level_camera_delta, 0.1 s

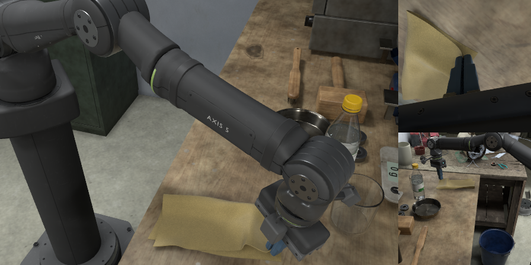R 127 579 409, -11 98 18, 53 21 -82, 2. Camera 608, 0 63 78, 100 1 0

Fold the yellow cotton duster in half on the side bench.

R500507500500500500526
